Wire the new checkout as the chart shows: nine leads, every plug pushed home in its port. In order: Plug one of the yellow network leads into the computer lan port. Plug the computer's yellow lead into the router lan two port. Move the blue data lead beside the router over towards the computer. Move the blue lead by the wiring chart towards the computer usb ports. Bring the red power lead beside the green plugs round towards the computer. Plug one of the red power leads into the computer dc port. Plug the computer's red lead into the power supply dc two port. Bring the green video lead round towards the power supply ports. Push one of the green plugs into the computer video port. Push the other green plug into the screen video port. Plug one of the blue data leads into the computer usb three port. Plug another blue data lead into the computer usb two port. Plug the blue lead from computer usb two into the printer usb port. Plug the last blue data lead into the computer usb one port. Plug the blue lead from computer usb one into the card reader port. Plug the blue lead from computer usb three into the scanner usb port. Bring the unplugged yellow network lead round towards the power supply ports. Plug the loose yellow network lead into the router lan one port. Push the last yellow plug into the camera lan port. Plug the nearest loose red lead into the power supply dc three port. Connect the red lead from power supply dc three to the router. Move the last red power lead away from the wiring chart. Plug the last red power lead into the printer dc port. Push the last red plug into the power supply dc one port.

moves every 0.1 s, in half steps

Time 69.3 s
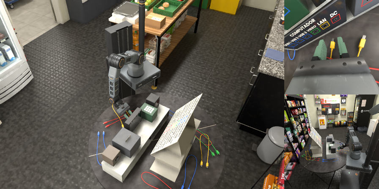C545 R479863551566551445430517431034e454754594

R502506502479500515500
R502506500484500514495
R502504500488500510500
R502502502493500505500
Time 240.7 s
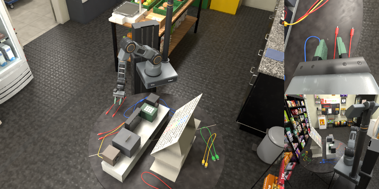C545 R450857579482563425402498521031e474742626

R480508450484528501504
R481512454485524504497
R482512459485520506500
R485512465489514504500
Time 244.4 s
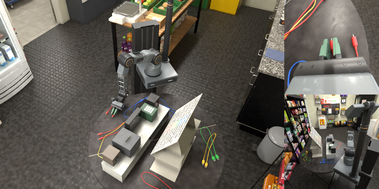C545 R442873566460549423411499546012e470764611

R500480500500492500500
R498460500500484500500
R498448498500478500500
R503446494500472500500
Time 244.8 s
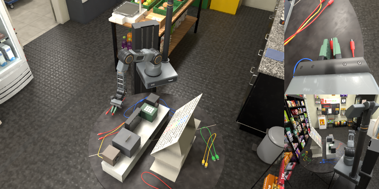C545 R442865565468549419407499536012e470757615

R512458490500468500500
R518474487500466498500
R521484483500466498500
R521486481498466500500
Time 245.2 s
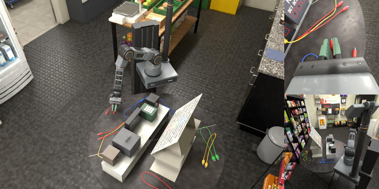C545 R445858562490550414401500511012e470752619

R521488483498466500500
R521490483500466500500
R521490483500466500500
R521488483500466500500
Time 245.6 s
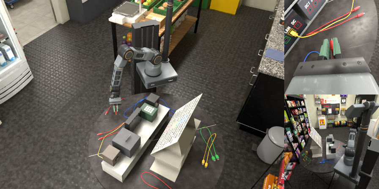C545 R450856558513549414401500485012e470753620

R521488485500464500500
R523490485500466500500
R523490485500466500500
R522490487500466500500
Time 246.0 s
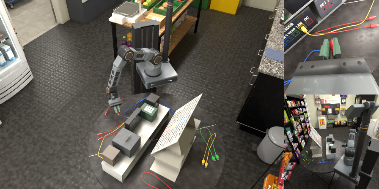C545 R455854555535550421409499459012e470754618

R522490487500466500500
R523490485500466500500
R527494484500466500500
R531498481500466500500
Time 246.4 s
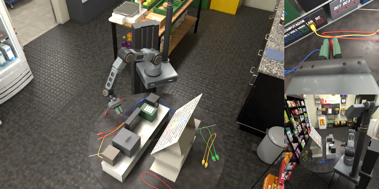C545 R460852552555550433423499437012e470757615

R541506474500468500500
R550516470500470500500
R554522468500474500500
R554524468500480500500
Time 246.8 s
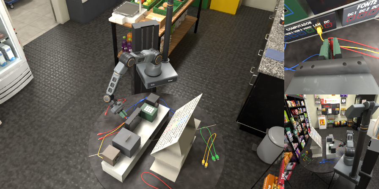C545 R470855545569550447439500421012e473763608

R549522471500484500500
R543520474500488500500
R534520479500494500500
R527518484
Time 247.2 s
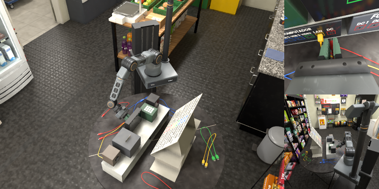C545 R480860539573550454447500415012e477768602

R520512489
R516508490
hold
hold
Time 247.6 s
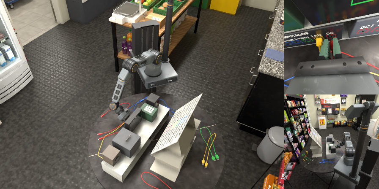C545 R483862537573550454447500415012e479769600

hold
R500500500
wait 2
R502500498
R504502499500498500500
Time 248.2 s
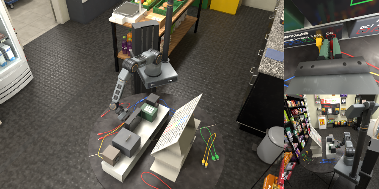C545 R483862537573550454447500415012e479769600

R504502499500498498500
R507502497
R507502497
R507500497
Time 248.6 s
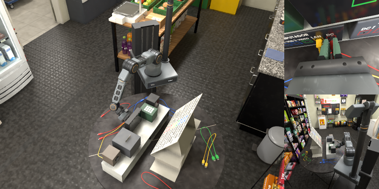C545 R485862537574549454448500415012e479770600

R505500497
R505500497
R507500495
R509500493
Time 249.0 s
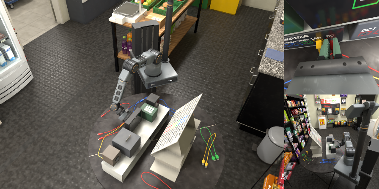C545 R485862536574550455448500415012e480770599

hold
R509500495
R511500494
R513500492
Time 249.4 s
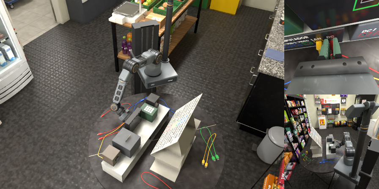C545 R486862536574550454447500415012e480769599

R513500492
R513502492
hold
hold
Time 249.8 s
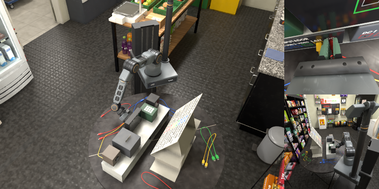C545 R487862535574550454447500415012e481769599

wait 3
R507502495
R507502497
R504502499
R502500498
R502500498
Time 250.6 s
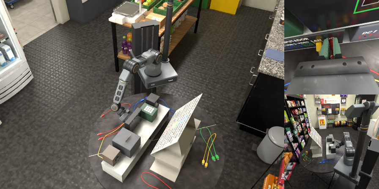C545 R487862535574550455448500415012e481769599

R500500500
hold
R498500502
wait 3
R496500501
R498500502
hold
hold
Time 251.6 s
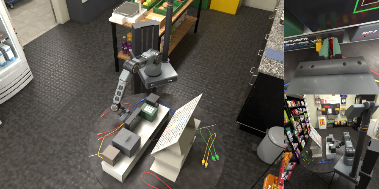C545 R487862535574549454448500415012e480770599

R498500502500500500514
R498500500500500500510
hold
hold
hold
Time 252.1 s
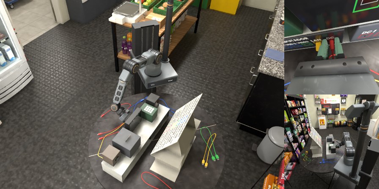C545 R486862535574549454448500415022e480770599

R500500500
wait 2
R502500500
hold
R500500500
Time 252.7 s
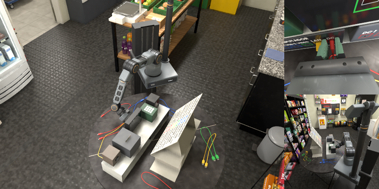C545 R487862535574549454448500415022e480770599

hold
R498498502
R493488505
R486476510500500500504
R471468514500508500500
